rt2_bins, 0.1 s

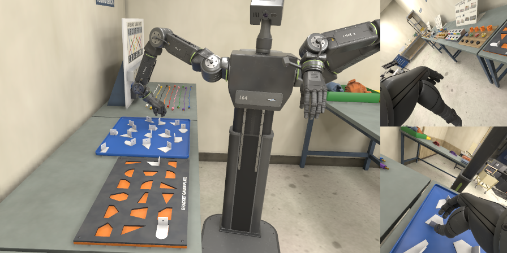R -153 -516 58, -26 -2 -97, -4 100 -1, 20, tips 13 23 104, 20 56 105, 6 56 105, -8 34 55, -18 33 50. L 459 116 324, 0 0 -100, -100 0 0, 81, tips 13 10 103, 18 -89 104, 3 -90 105, -11 -90 102, -24 -88 86. Base. Camera 1340 -87 571, -92 -15 -35, -18 98 4

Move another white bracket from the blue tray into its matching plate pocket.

0 128 128 123 128 128 128 220 128 129 128 128 127 128 128 127 128 128 128 128 128 128 128 128 128 128 128 128 128 0 128 128 128 128 128 128 128 128 128 128 128 128 128 128 128 128 128 128
